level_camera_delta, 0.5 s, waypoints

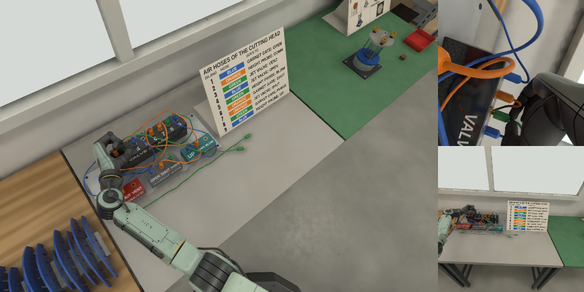R -269 818 443, 40 32 86, -90 -6 44, 0, tips 22 44 128, 25 67 130, 8 52 89, -13 49 79. Base. Camera 948, 7 88 47, 100 -7 0

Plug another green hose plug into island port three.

R500513501500500500500t502506498i501493497m500500493r500500493 B500500500
